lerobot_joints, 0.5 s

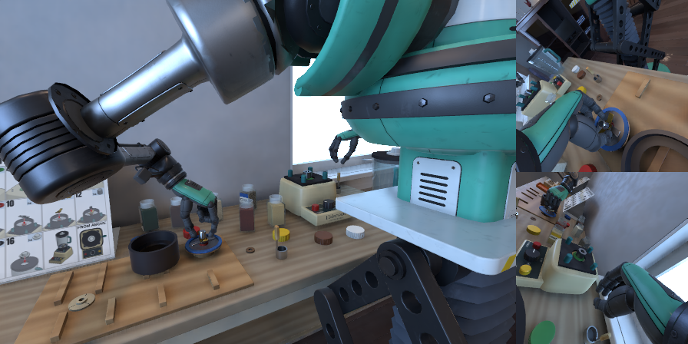R joints -61 139 14 78 -148 -45 -119, 539 -271 150, 12 24 -96, 42 87 26, 10, tips 15 35 124, 21 59 125, 4 60 125, -12 60 122, -27 62 109. L joints 28 59 -39 91 99 -86 -98, 369 289 54, 0 0 -100, 41 91 0, 15, tips 15 -26 124, 15 -68 125, 7 -44 69, -10 -40 61, -22 -40 56. Torso joints 335. Base. Camera -214 372 343, 90 -36 -24, -38 -92 -3
{"right_j1.pos": -60.7, "right_j2.pos": 139.2, "right_j3.pos": 14.0, "right_j4.pos": 77.6, "right_j5.pos": -148.1, "right_j6.pos": -45.2, "right_j7.pos": -119.1, "right_grip.pos": 10, "right_thumb_x.pos": 15.2, "right_thumb_y.pos": 34.7, "right_thumb_z.pos": 124.4, "right_index_x.pos": 20.8, "right_index_y.pos": 59.0, "right_index_z.pos": 125.3, "right_middle_x.pos": 3.8, "right_middle_y.pos": 59.6, "right_middle_z.pos": 125.3, "right_ring_x.pos": -12.3, "right_ring_y.pos": 59.8, "right_ring_z.pos": 122.0, "right_little_x.pos": -27.2, "right_little_y.pos": 61.6, "right_little_z.pos": 109.2, "left_j1.pos": 27.5, "left_j2.pos": 59.5, "left_j3.pos": -38.7, "left_j4.pos": 91.2, "left_j5.pos": 99.0, "left_j6.pos": -85.8, "left_j7.pos": -98.4, "left_grip.pos": 16, "left_thumb_x.pos": 15.3, "left_thumb_y.pos": -25.7, "left_thumb_z.pos": 123.9, "left_index_x.pos": 14.9, "left_index_y.pos": -67.7, "left_index_z.pos": 125.0, "left_middle_x.pos": 6.8, "left_middle_y.pos": -43.6, "left_middle_z.pos": 69.2, "left_ring_x.pos": -9.9, "left_ring_y.pos": -40.5, "left_ring_z.pos": 61.4, "left_little_x.pos": -22.0, "left_little_y.pos": -40.0, "left_little_z.pos": 56.2, "t1.pos": 335.5, "forward.pos": 0.0, "left.pos": 0.0, "turn_left.pos": 0.0}

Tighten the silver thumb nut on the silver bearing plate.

{"right_j1.pos": -60.6, "right_j2.pos": 139.2, "right_j3.pos": 13.9, "right_j4.pos": 77.7, "right_j5.pos": -148.2, "right_j6.pos": -45.2, "right_j7.pos": -119.1, "right_grip.pos": 10, "right_thumb_x.pos": 15.1, "right_thumb_y.pos": 34.7, "right_thumb_z.pos": 124.5, "right_index_x.pos": 20.8, "right_index_y.pos": 59.1, "right_index_z.pos": 125.0, "right_middle_x.pos": 3.8, "right_middle_y.pos": 59.4, "right_middle_z.pos": 125.0, "right_ring_x.pos": -12.4, "right_ring_y.pos": 59.8, "right_ring_z.pos": 122.1, "right_little_x.pos": -27.3, "right_little_y.pos": 61.5, "right_little_z.pos": 109.2, "left_j1.pos": 25.1, "left_j2.pos": 62.0, "left_j3.pos": -36.8, "left_j4.pos": 94.1, "left_j5.pos": 100.6, "left_j6.pos": -81.8, "left_j7.pos": -93.2, "left_grip.pos": 16, "left_thumb_x.pos": 15.4, "left_thumb_y.pos": -26.1, "left_thumb_z.pos": 123.9, "left_index_x.pos": 15.5, "left_index_y.pos": -67.2, "left_index_z.pos": 124.9, "left_middle_x.pos": 6.6, "left_middle_y.pos": -43.4, "left_middle_z.pos": 74.1, "left_ring_x.pos": -10.1, "left_ring_y.pos": -40.3, "left_ring_z.pos": 65.7, "left_little_x.pos": -21.9, "left_little_y.pos": -39.7, "left_little_z.pos": 58.7, "t1.pos": 335.5, "forward.pos": 0.0, "left.pos": 0.0, "turn_left.pos": 0.0}
